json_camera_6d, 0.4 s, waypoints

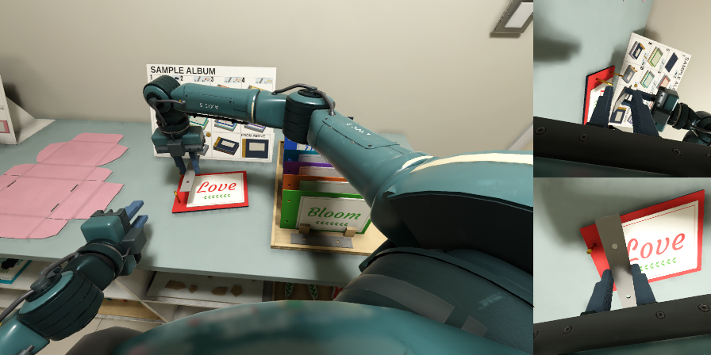R -211 -23 592, 1 73 69, 100 -5 4, 27. L -274 76 460, -10 -40 91, -3 -91 -41, 26. Base. Head -36 44. Camera 484, 0 -72 -69
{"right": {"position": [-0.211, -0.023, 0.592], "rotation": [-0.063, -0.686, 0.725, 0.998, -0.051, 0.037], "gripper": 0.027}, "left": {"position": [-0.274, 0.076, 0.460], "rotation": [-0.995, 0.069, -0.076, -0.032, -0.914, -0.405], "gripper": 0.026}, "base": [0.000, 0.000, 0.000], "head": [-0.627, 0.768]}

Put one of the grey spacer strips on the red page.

{"right": {"position": [-0.231, -0.009, 0.601], "rotation": [-0.098, -0.684, 0.723, 0.995, -0.072, 0.067], "gripper": 0.017}, "left": {"position": [-0.274, 0.075, 0.460], "rotation": [-0.995, 0.068, -0.076, -0.032, -0.914, -0.406], "gripper": 0.026}, "base": [0.000, 0.000, 0.000], "head": [-0.626, 0.768]}
